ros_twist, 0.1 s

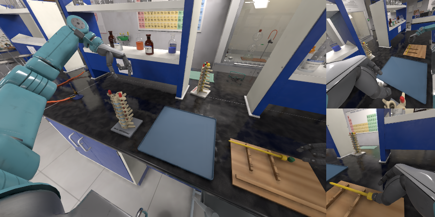R 572 -422 85, 0 70 -71, 100 0 0, 16, tips 15 25 124, 16 69 125, 7 44 74. L 501 398 327, -27 -38 -88, -82 57 0, 29, tips 15 -16 125, 15 -77 126, 7 -43 74. Base. Head 23 40. Camera 129 34 527, 71 30 -64, 40 -92 0

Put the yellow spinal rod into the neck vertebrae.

right_twist: {linear: {x: -0.007, y: 0.077, z: -0.081}, angular: {x: 0.00, y: 0.00, z: 0.00}}
right_gripper: {position: 0.018}
right_thumb: {thumb_x: 0.000, thumb_y: 0.000, thumb_z: 0.000}
right_index: {index_x: 0.000, index_y: 0.000, index_z: 0.000}
right_middle: {middle_x: 0.000, middle_y: 0.000, middle_z: 0.000}
left_twist: {linear: {x: 0.000, y: 0.000, z: 0.000}, angular: {x: 0.00, y: 0.00, z: 0.00}}
left_gripper: {position: 0.029}
left_thumb: {thumb_x: 0.000, thumb_y: 0.000, thumb_z: 0.000}
left_index: {index_x: 0.000, index_y: 0.000, index_z: 0.000}
left_middle: {middle_x: 0.000, middle_y: 0.000, middle_z: 0.000}
cmd_vel: {linear: {x: 0.000, y: 0.000}, angular: {z: 0.00}}
head: {pan: 0.00, tilt: 0.00}
